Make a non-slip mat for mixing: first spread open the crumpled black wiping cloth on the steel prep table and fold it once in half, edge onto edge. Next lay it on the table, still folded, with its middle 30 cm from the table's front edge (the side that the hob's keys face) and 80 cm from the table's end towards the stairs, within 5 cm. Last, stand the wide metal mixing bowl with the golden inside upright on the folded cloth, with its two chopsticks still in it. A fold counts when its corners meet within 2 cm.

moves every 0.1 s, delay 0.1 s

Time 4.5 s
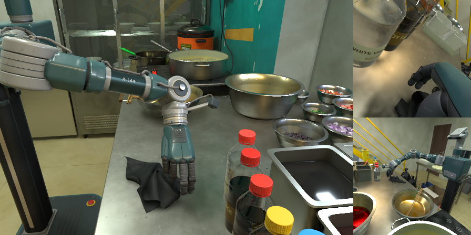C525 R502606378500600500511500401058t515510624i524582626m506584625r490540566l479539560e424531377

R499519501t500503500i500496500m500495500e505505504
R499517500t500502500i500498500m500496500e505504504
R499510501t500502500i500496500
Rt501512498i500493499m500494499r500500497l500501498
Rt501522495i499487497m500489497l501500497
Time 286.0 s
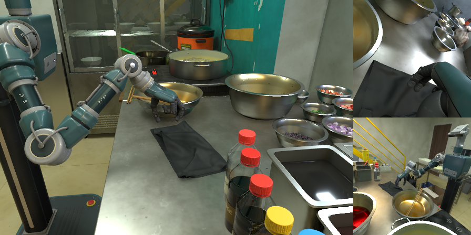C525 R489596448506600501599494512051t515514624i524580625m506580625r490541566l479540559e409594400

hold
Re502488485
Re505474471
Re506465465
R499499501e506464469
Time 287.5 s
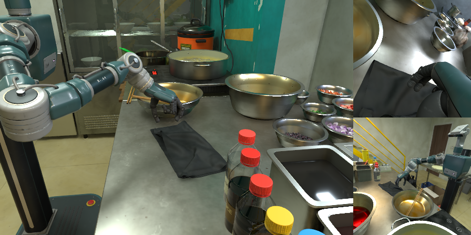C525 R489596448507600501599493512052t515514624i524580625m506580625r490541566l479540559e417553375

hold
hold
hold
R500499499500502500500
R503501496500508501500t500497500i500503500m500503500
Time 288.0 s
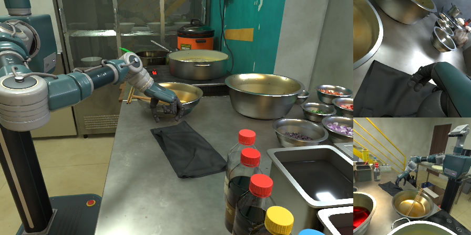C525 R489596448507600501599493512052t515514624i524580625m506580625r490541566l479540559e417550374

R508502494500514501500t500498500i500502500m500502500
R511503492500518501500t500495500i500505500m500505500
R511504492500519500500t500498500i500502500m500502500
R510504491500519500500t500494500i500505500m500505500
R511504491500519500500t500498500i500502500m500502500
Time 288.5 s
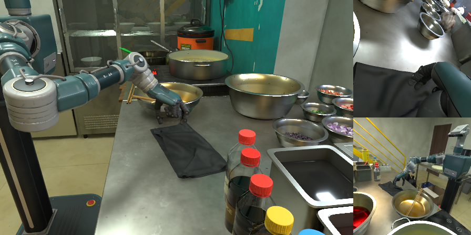C525 R493597445506600500599494488060t515510624i524584625m506585625r490541566l479540559e421552377

R511503491500519501500t500494500i500506500m500506500
R511503492500519501500t500498500i500502500m500502500e513503512
R511503492500519501500t500494500i500506500m500506500
R511503491500519500500t500497500i500502500m500502500
R511503491500519500500t500493500i500506500m500506500
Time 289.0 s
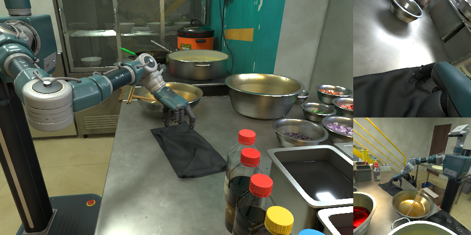C525 R499599440504600499590496456071t515504625i524590625m506590625r490541566l479540559e427555383

R511503491499519501500t500497500i500502500m500503500
R511503491500519501500t500494500i500506500m500506500
R511503491500519500500t500497500i500503500m500503500
R511504491500519500500t500494500i500506500m500506500
R510504492500519501500t500497500i500503500m500503500
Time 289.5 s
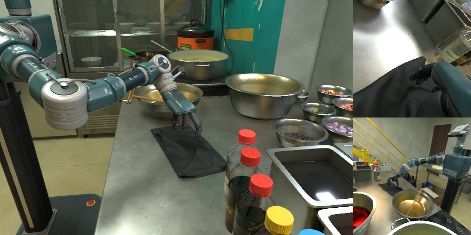C525 R506601434503600498567497426087t515496625i524598625m507597625r490541566l479540559e433558392

R509505493500519501500t500495499i500505500m500506500e512501516
R508507494500518500500
R506512495499512500500m500503500
R504517497
R501521498
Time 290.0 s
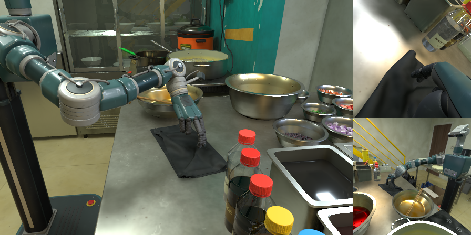C525 R510606430501600497544497410096t515490624i524604625m507604626r490541566l479540559e437560398

R501521499
R508513495
R516504489
R521502485i500498501
R522502485t501506502i499496501m500498500r500500499
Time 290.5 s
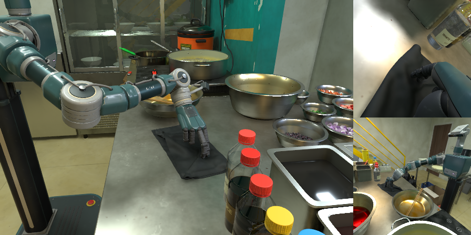C525 R515612427501600497545497411096t514488623i524604625m506604625r490541566l479540559e438562400

R522502485t501511503i499494502m500495501r500500497l500500498
R520500486t502515504i499493502m500493501
R513490491t502512503i500497500r500500497l501500497
R504480498500499499500t501510502i500496500m500496500r500500497e503489497
R493473506500496499500t501515502i500493500m500493500l501501498
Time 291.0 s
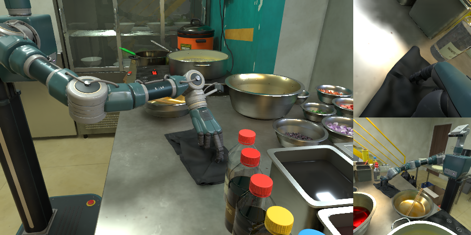C525 R524611421500600497545498411082t515499626i523595627m506597626r490541563l479540557e440560403

R485473513500493499500t500516501i500494499m500492499r500500497l500500498
R477479522500489500500t500492497i501511497m500498499r500500505l500499504
R472485529501485501500t500489496i501508496m500498499
R468489532501482501500t500493497i501501498m500495500
R467490532501482501500t500506499i500492499m500492500
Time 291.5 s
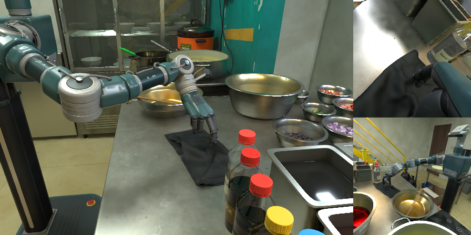C525 R517600429501600498558498418074t515504625i523594626m506591625r490540564l479539558e438556396

R467489532501482501500t500512500i500489500m500488500
R470490531501484501500t500512500i500489500m500490500e495496492
R480494520500489501500t500510500i500489500m500495500
Rt500503500i500495500m500497500
R499499501t500502500i500496500
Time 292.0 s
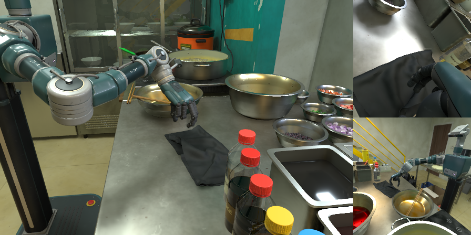C525 R502596443500600499578499438045t515517624i523577626m506577625r490540566l479539559e434556391

Rt500504499i500497499m500496499
Rt501513498i500492499m500493498r500500497l500500498
Rt500501500i500499500m500499500r499500500l500501500
R499501499500504500500t500495501i500504501m500505501r500500501l500500501
R500506495500511500500l500500501
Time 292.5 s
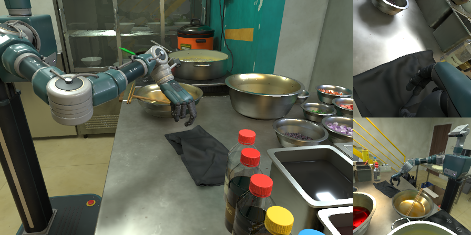C525 R502596443500600499578500438032t516525623i523571625m506571624r490540564l479539558e434555391

R501509492500517500500t500494500i500505500m500505500
R501510490500519500500t500496500i500504500m500504500
R500510490500519500500t500496500i500504500
R499511491499519500500t500496500i500504500m500504500
R500511492499519500500t500496500i500504500m500504500
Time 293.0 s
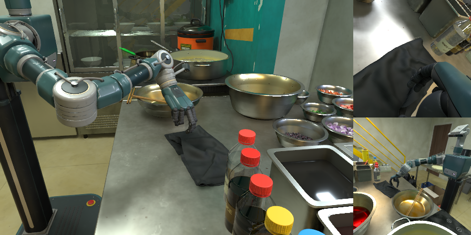C525 R503601439500600500557500418051t515514624i523580626m506580625r490540566l479539560e436559396

R500511493499519500500t500495500i500504500m500505500
R500512494500515500500m500503500
R500515496500508499500t500498500
R499518497e498504500
R498520499
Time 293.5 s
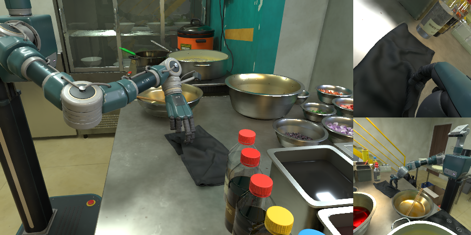C525 R503606435500600499535499406061t515509624i524585626m506585625r490540566l479539560e437563399

R499515501t500497500i500503500m500503500
R498508503
R498503504t500495500i500505500m500505500
R498503503t500495500i500505500m500505501
R498503504t500492500i500507500m500506501
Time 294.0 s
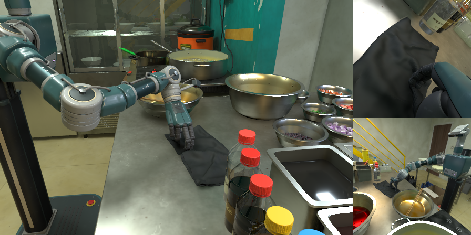C525 R503612435501600499535499406064t515508624i523587626m506587625r490540566l479539560e437564400

R497503504t500491499i501507499m500506500
R497503504t500491499i501507499m500507500
R497503504t500491499i501506499m500508500
R497503504t500490499i500507499m500510500
R498503504t500492499m500509500
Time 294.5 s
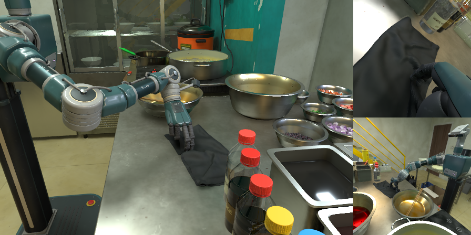C525 R503612437501600499535498406085t515497624i524597625m506595625r490540566l479539560e437565401

R498503504t501493499i500503500m500509500
R497502504t501495499i500500501m500507500
R497502503500500500500t501495499i500501501m500508500
R497502503
R497502503t500496498i499502500m500507500
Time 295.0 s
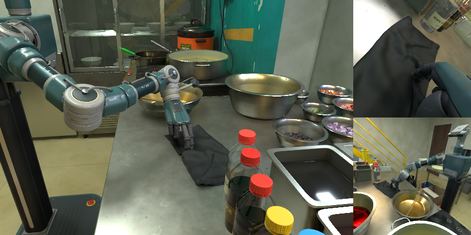C525 R502612438501600498535498406096t515489623i524602625m506604624r490540566l479539560e437565401

R497502504i499503499
R498502504t500497498
Rt501500500m500501501
R498495501t502503501m500499501
R498483501t501506502m500498501
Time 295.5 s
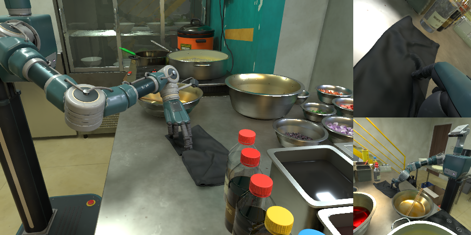C525 R502612439501600498535498406096t516486621i523603625m506610625r490540566l479539560e438565402

R500474502500498500500t499507503i501500500m500494501
R500474504500494500500t498504502m500494500
R500482505500489501500t499504502i501498500m500494500
R500489504500485501500t499503500
R500493504500482500500t500505500m500496500e495491487
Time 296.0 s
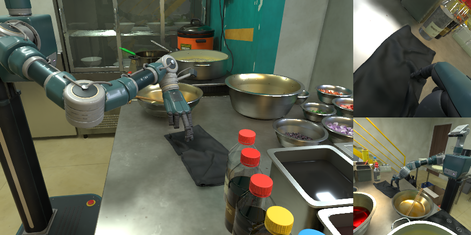C525 R502603441500600498542498409094t515493624i524600626m506603626r490540566l479539560e438562400

R500495503500481500500m500496500e494490485
R500495503500481500500t500504500i500498498m500491500
R501494504500481500500t500504500m500491500
R500494505500481500500t500505500i500508498m500489500
R500495504501481500500t500504500m500495500
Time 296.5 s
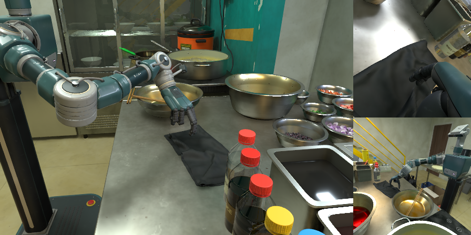C525 R503600442500600498572499430078t515500625i524594626m506592626r490540566l479539560e435557393

R500496504501481500500t500508500m500495500
R501495504500481500500t500504500m500495500
R501495504500481500500t500508500
R501495505500481500500t500509500m500495500
R500495505501481500500t500510500m500495500
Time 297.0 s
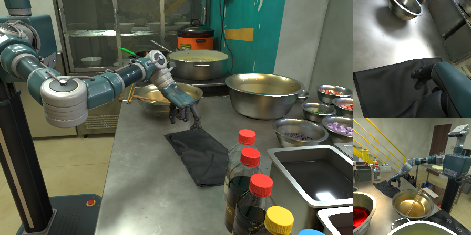C525 R504598444500600499591500458069t515509625i524603625m506584626r490540566l479539560e431555387

R501495505501481500500t500509500m500495500
R501495504501481500500t500509500m500491500
R501495504500481500500t500500499i500499500m500498499e494491491
R500495503500486499500t501512497i500490502m500492498r500500498l500500498
R499497502500493499500t500501500i500497500m500496500r499500500l501500500
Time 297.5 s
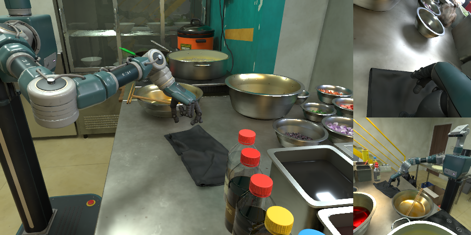C525 R504596446499600499599500488053t515521624i524602626m506575625r490540566l479539560e428553384

Ri500496499l500500501
Rt499498501i500500497m500498501r500500501l500500501
hold
Ri500495499
R499499501i500489500
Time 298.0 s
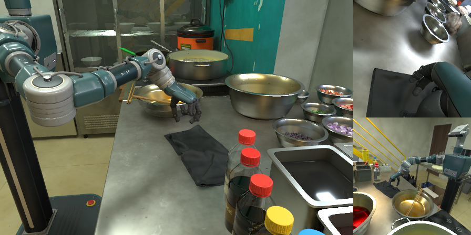C525 R505596446500600500600500494043t515523624i523592625m506570625r490540566l478539560e427552383

Ri500487500
Ri500489500
Ri500488500
Rt501510498i500496500m500495498r500500499l500500499
Rt500498500i500501500m500499500r500500499l501500500
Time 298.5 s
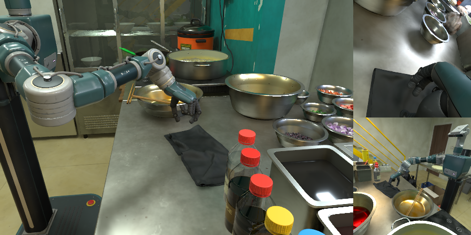C525 R505596446500600500600500494033t515524624i523574626m506570625r490540566l478539560e427552383

R498504499500505500500t500501501i500496500m500499501r500500501
R496509497500513500500t499499501m500500501r500500501
R494514495500518500500t500503500m500497500
R494515495500519500500t500504500i500494500m500496500
R494515495500519500500t500504500i500495500m500496500
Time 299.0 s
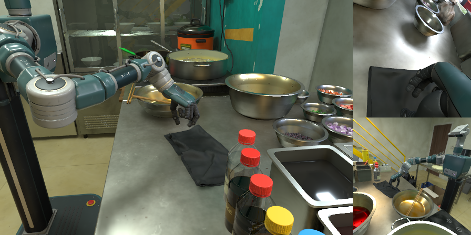C525 R504599445500600500598500479026t515527624i523569625m506567625r490540566l479539560e428554384

R494514496500519500500t500504500i500495500m500497500
R495515496500516501500t500505499i500497499m500497499r500500499
R496517497500512501500t500499500i500499500m500499500r500500499
R497519498499507500500t500503499i500498499m500498499
R498519500t501509497i500495499m500495498r500500498l500500498
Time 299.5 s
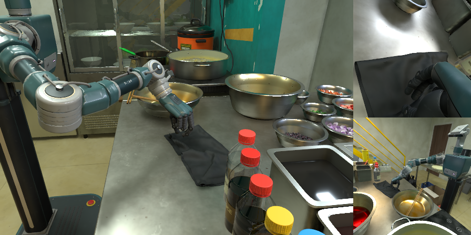C525 R501607442499600500587501452015t515532624i523563625m506562625r490540566l479539560e429559387

R498513501t501508498i500496499m500496498r500500499l500500499
R497506502500500500500t500500501i500501500m500501500
R496502502t499489502i500507501m500508502r500500501l500500501
R496502503t499491502i500504501m500505502r500500502
R496502502t499485502i501509501m500508501l500500501
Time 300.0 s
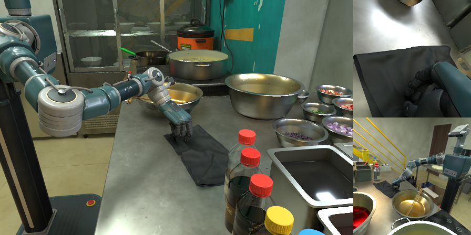C525 R501612442500600500586500449009t516537623i523562624m506561624r490540565l479539559e429561388

R496502502t499489502i501505501m500504501
R495502502t500483502i501511501m500510501
R495502502t499488501i501506501m501505501
R495503502t500483500i500511500m501510500
R496503502t500489500i500507500m501506500
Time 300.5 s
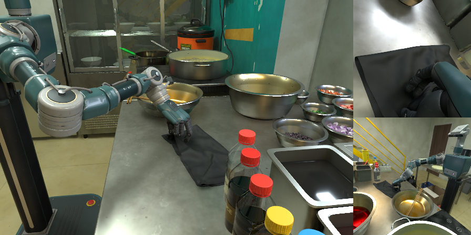C525 R499612443500600500586500449030t515524624i524570625m506569625r490540566l479539560e429561388

R496503502t500485500i500512500m500511500
R495503502m500509500
R495503502t500485500i500512500m499512500
R495503503
R495503503t500486499i500510499m499509500e500498499
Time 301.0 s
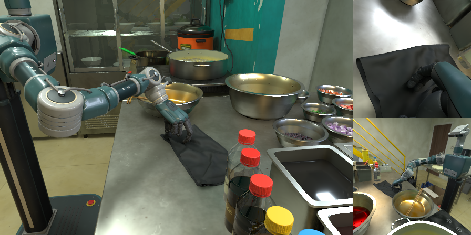C525 R498612444500600500586500449056t515512624i524582625m506583624r490540566l479539560e429562388

R495502503t500487499i500509500m500508501
R495502502t500489499i500506500
R495502502t500507501i500494501m500498501r500500499
R496502502500500500500t501523500i500486500m500491500r500500497l500500498
R496502502500500500500t502536496i499480499m500483498
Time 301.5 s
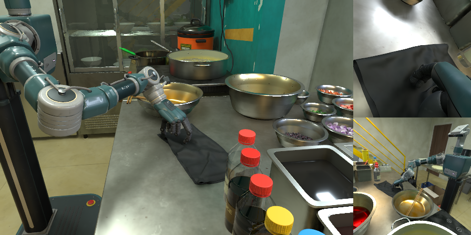C525 R496612445500600500586499449069t515504624i524587625m506588625r490540566l479539560e429561388

R496503502t502531495i499485499m500486498r500500497l501500497
R496503502t501517497i499490499m500490499r500500497
Rt500502501i500494500r500500497l501501497
Rt499495502m500497501r500500497
R498492501t499494502r500500497l500500498
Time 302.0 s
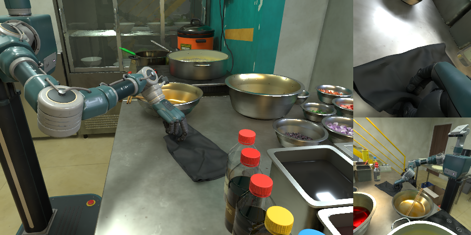C525 R496612445501600500586499449019t516536621i523569624m506570623r490540561l479539556e429561388

R498480501m500499501l500500498
R501469498500497500500t500494502i501502501m500502501r500500499l500500499
R504466496500493500500m500501501r500500503l500500502
R508466491500488500500t500489502i501508501m500506501r500500504l500499505
R513467488500484500500t500484500i500513500m500512500r500499504
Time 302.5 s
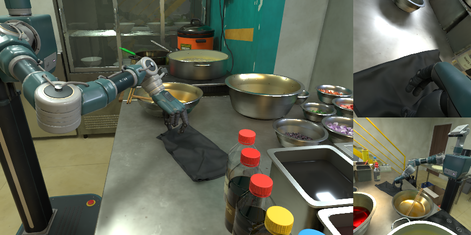C525 R497601444501600500589499455028t515527624i524569625m506570625r491540561l479540555e428556385

R510476490500487500500t500486500i500513500m500512500r500500502l500500504
R504489496500493500500i500508500r500500502l500500502
hold
Rr499500502
R499499501
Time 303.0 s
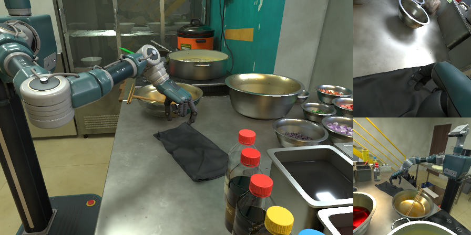C525 R500593441500600500595500469057t515511624i524583626m506583625r491540565l478539559e426552382

Rr500501501
R497502503500498501500t500505500i500496500m500496500
R491511510501492505500i500495500m500495500e499499499
R485520516501487509500t500508500i500492500m500492500
R482524518502484510500t500511500i500489500m500489500
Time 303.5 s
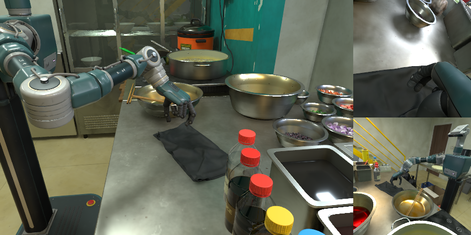C525 R498596443495600500597505475049t515515624i524579626m506579625r490540566l478539559e426552382

R483525518502485510500t500511500i500487500m500488500
R487524513501489507500t500510500i500489500m500489500
R491523509501493505500t500503500m500495500
R496522504t499503500m500497500
R498519501500499500500t499500500i500502500m500501500
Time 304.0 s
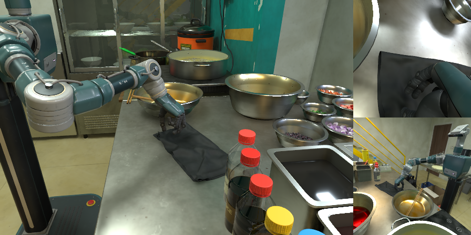C525 R491608450482598501598518495022t516527624i524564626m506565625r490540566l478539559e426556383

R497511501500499498500
R495503501500500497500t500497500i500506500m500504500
R494503500500500497500i500507501m501505501
R494503500500500497500t500497500i500507500m501506500
R494503500499500498500t500497500i500509501m501507501
